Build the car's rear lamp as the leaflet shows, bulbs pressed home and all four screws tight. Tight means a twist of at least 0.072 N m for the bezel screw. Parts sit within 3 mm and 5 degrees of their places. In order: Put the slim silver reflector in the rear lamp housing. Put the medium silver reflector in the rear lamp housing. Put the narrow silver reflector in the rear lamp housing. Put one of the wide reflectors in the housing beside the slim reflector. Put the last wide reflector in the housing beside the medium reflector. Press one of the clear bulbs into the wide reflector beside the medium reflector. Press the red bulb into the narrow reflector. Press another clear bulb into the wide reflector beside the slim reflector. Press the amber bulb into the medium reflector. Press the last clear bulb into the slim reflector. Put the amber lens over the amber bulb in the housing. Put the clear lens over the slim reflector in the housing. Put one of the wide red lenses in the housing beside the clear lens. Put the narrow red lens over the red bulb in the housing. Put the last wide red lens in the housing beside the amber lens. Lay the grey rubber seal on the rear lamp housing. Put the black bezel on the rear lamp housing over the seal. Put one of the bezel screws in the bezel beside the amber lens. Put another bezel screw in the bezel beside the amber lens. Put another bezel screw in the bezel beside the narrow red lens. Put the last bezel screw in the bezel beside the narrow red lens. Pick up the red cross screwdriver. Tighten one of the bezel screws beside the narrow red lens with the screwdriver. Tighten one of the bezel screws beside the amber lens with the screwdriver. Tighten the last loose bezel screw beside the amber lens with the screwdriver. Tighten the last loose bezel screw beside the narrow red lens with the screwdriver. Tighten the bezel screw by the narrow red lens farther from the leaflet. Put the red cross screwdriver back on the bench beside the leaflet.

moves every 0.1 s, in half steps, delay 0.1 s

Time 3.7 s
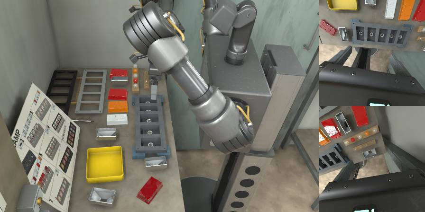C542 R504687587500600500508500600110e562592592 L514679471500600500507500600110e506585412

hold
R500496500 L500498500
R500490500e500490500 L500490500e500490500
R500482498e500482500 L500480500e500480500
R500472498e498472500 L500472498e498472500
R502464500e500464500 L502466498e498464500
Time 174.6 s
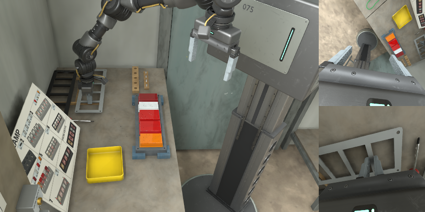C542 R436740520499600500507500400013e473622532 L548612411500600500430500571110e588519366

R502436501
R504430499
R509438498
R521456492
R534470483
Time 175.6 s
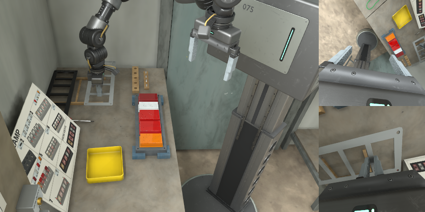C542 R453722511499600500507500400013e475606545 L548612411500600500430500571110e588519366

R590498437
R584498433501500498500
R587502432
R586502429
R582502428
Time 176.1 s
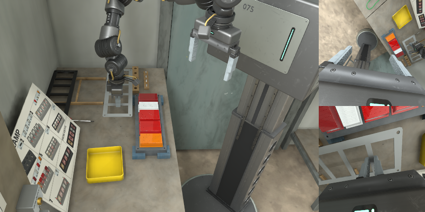C542 R476722493500600500507500400013e474610540 L548612411500600500430500571110e588519366

R582502428
R584502427e484548428
R583502424500500500500e486550414
R578502425e490552407
R571502436e496548409
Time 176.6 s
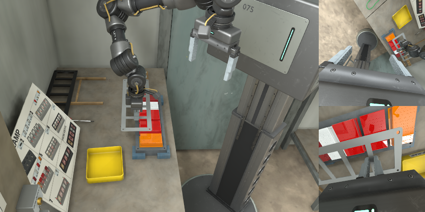C542 R498723474500600500507500400013e470622523 L548612411500600500430500571110e588519366

R562500445
R547496460
R535498473
R523500484
R512500493
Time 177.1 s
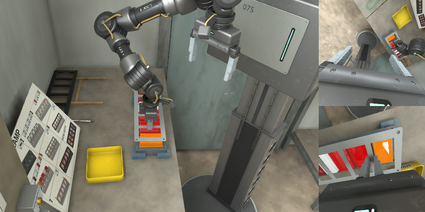C542 R511723462500600500507500400013e470632504 L548612411500600500430500571110e588519366

R505498497
hold
R500500500
hold
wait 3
R500500500498500499500
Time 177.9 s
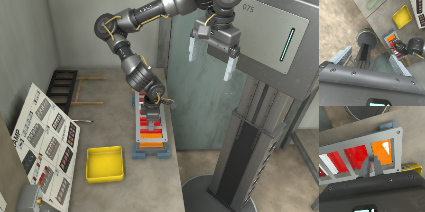C542 R512723461500600500507500400013e470633502 L548612411500600500430500571110e588519366

R498500499494500500500
R498500499492500500500
R499500502492500500500
R500502500
R500506500
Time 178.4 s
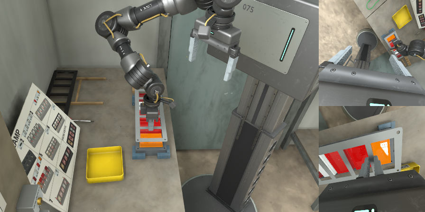C542 R512723461500600495507495400013e470633507 L548612411500600500430500571110e588519366

R501508498
R501508498500500500500
R500508500
R500506500
R500504500
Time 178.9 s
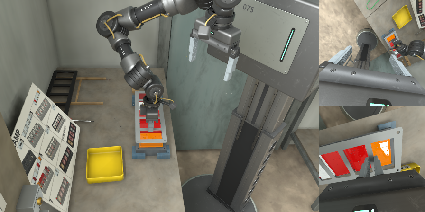C542 R512725461500600494507494400013e471634508 L548612411500600500430500571110e588519366

hold
hold
hold
R501502502
R499506502
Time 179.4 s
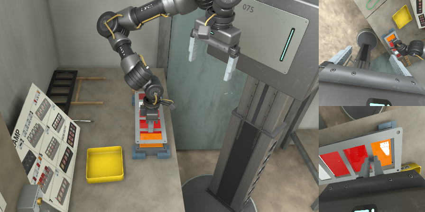C542 R511726461500600494507494400013e471634508 L548612411500600500430500571110e588519366

R500508500
R500508500
R500506500
R501504498
R501502498
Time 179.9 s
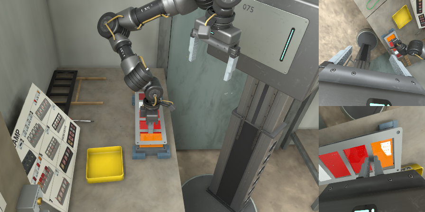C542 R511728461500600494507494400013e472635509 L548612411500600500430500571110e588519366

hold
hold
hold
R500500500500500500515
R500500500500500500508
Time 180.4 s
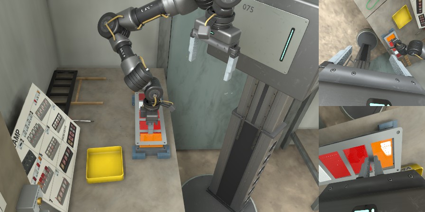C542 R511728461500600494507494400013e472635509 L548612411500600500430500571110e588519366

hold
hold
hold
R500490500502500501500
R501476502506500500500
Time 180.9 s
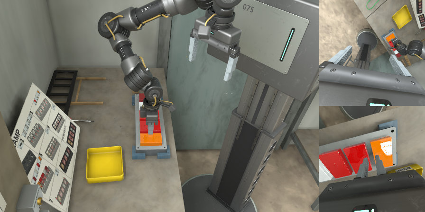C542 R511728461500600494507494400021e472635509 L548612411500600500430500571110e588519366

R499470502508500500500
R499472502508500500500
R500480500
R500486500504500501500
hold
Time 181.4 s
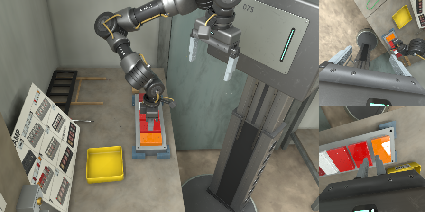C542 R511721461500600499507499400021e470632504 L548612411500600500430500571110e588519366

hold
hold
hold
hold
B498500497
B489500487
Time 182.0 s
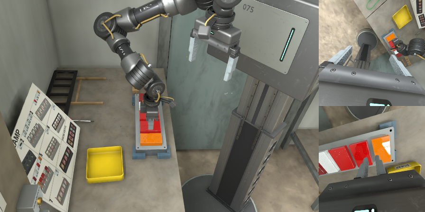C542 R511721461500600500507500400021e469632502 L548612411500600500430500571110e588519366

B476501470
R504498507 B463502452
L510496517 B454503440
R508496512 B448503435
R505498505 L505498507 B446503434
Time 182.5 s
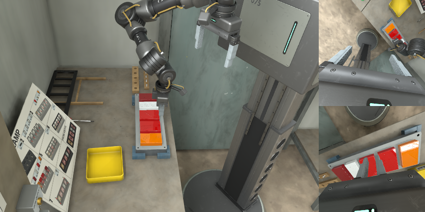C542 R526721488500600500492500400021e487632529 L554613433500600500442500581110e587519379

B450503438
B459502448
B470502462
B482501479
R494502494 L492502492 B498501493
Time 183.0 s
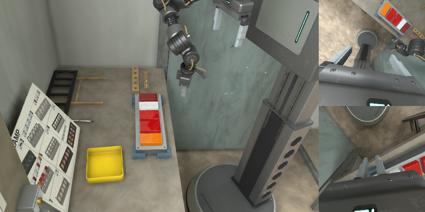C542 R552720519499600500472500404021e524632569 L569612459500600500458500591110e590519402

B513501494
B527500485
B539500476
R494502500500500498500 B549499470
B556499465
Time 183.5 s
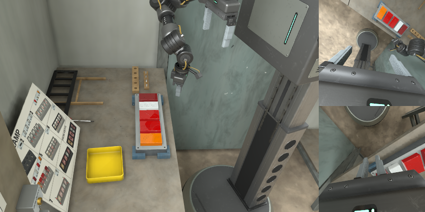C542 R542720517499600500468500405021e520632571 L556612457500600500463500593110e578519401

L497500504 B561499463
B562499463
B557498464
B551499467
B542499475
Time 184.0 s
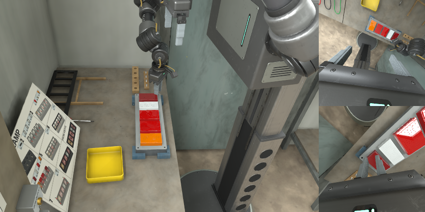C542 R517721520500600500455500411021e503632576 L522613458500600500476500597110e538519399

B530500481
B516500489
L512498499 B505500500
B500500515
B499500533
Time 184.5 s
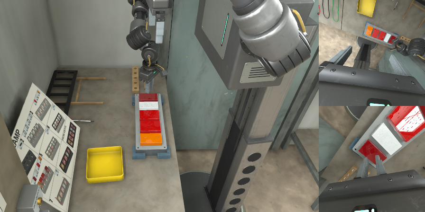C542 R509721521500600500451500413021e496632579 L512613459500600500480500598110e521519400

R498498494 B500500547
B500500558
L494502493 B500500565
L499500496 B500500570
B500500570
